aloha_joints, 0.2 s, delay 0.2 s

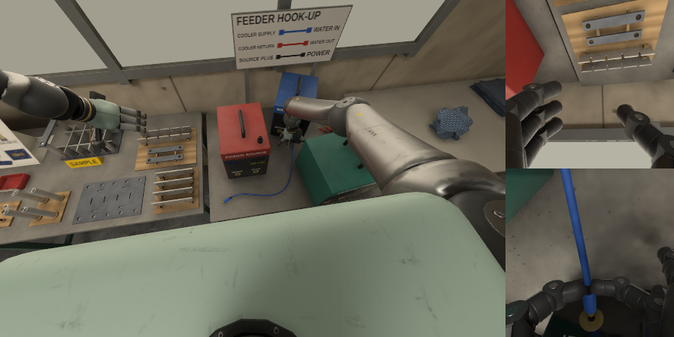R joints 68 16 -118 37 -54 -4 54, 634 -321 48, 10 -26 -96, 40 89 -20, 2, tips 0 -12 129, 23 78 145, 0 8 131, -23 77 145. L joints 114 73 -114 119 -59 -10 29, 560 339 403, 49 -13 -86, 25 97 0, 59, tips 0 39 145, 23 -38 147, 0 -38 146, -23 -38 147. Torso joints 938. Base. Camera 112 -6 843, 44 -7 -90, -15 -99 0
[1.990, 1.269, -1.995, 2.070, -1.035, -0.166, 0.505, 0.47, 0.000, 0.039, 0.145, 0.023, -0.038, 0.147, 0.000, -0.038, 0.146, -0.023, -0.038, 0.147, 1.188, 0.276, -2.064, 0.647, -0.948, -0.067, 0.938, 0.02, 0.000, -0.012, 0.129, 0.023, 0.078, 0.145, 0.000, 0.008, 0.131, -0.023, 0.077, 0.145, 0.938, 0.000, 0.000, 0.000]

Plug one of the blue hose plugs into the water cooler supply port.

[1.985, 1.256, -1.997, 2.057, -1.030, -0.164, 0.506, 0.47, 0.000, 0.039, 0.145, 0.023, -0.038, 0.147, 0.000, -0.038, 0.146, -0.023, -0.038, 0.147, 1.188, 0.244, -2.072, 0.559, -0.945, -0.028, 0.902, 0.00, 0.000, 0.007, 0.115, 0.023, 0.078, 0.145, 0.000, -0.021, 0.106, -0.023, 0.077, 0.145, 0.938, 0.000, 0.000, 0.000]
